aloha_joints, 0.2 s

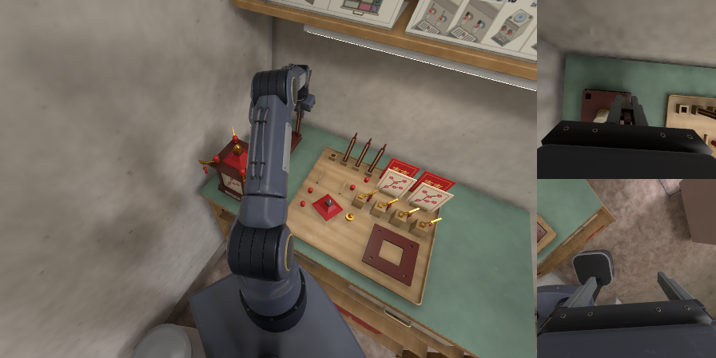R joints 27 1 0 83 -18 87 -28, 343 -463 417, 0 0 -100, 0 -100 0, 110. L joints 49 49 0 49 -8 48 -17, 501 697 152, 29 17 -94, 51 -86 0, 15. Torso joints 550. Base. Head 62 55. Camera 6 65 793, 27 51 -82, 88 -47 0
[0.847, 0.854, 0.003, 0.858, -0.137, 0.842, -0.304, 0.14, 0.474, 0.016, 0.001, 1.447, -0.311, 1.517, -0.481, 1.00, 0.550, 0.000, 0.000, 0.000, 1.081, 0.959]

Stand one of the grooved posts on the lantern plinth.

[0.849, 0.858, 0.003, 0.860, -0.136, 0.837, -0.306, 0.00, 0.474, 0.016, 0.001, 1.447, -0.311, 1.517, -0.481, 1.00, 0.550, 0.000, 0.000, 0.000, 1.081, 0.959]
